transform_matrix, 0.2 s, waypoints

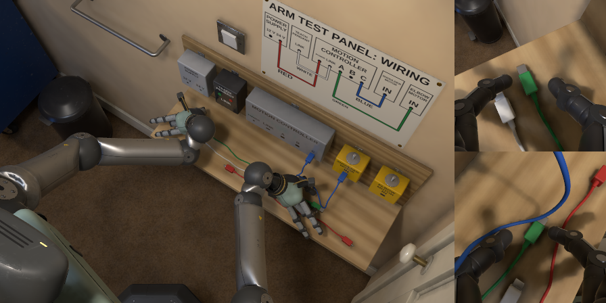R 681 -128 38, 44 -52 -73, -70 -71 8, 38, tips 0 -29 145, 23 103 129, 0 27 147, -23 103 129. L 615 354 39, 20 65 -73, 94 -33 -5, 38, tips 0 29 145, 23 -102 129, 0 -27 147, -23 -102 129. Base. Camera 227 -324 1395, 26 33 -91, 71 -70 -5
right matrix: 0.558 -0.701 0.445 0.681 -0.476 -0.709 -0.521 -0.128 0.680 0.079 -0.729 0.038; gripper: 0.038; thumb: 0.000 -0.029 0.145; index: 0.023 0.103 0.129; middle: 0.000 0.027 0.147; ring: -0.023 0.103 0.129
left matrix: 0.273 0.942 0.196 0.615 0.679 -0.333 0.654 0.354 0.681 -0.046 -0.731 0.039; gripper: 0.038; thumb: 0.000 0.029 0.145; index: 0.023 -0.102 0.129; middle: 0.000 -0.027 0.147; ring: -0.023 -0.102 0.129
base: 0.000 0.000 0.000

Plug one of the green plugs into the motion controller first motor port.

right matrix: 0.513 -0.750 0.419 0.687 -0.528 -0.660 -0.535 -0.130 0.677 0.053 -0.734 0.030; thumb: 0.000 -0.028 0.144; middle: 0.000 0.026 0.147; ring: -0.023 0.103 0.128
left matrix: 0.279 0.939 0.201 0.619 0.675 -0.340 0.654 0.355 0.683 -0.047 -0.729 0.028; thumb: 0.000 0.030 0.144; ring: -0.023 -0.103 0.130
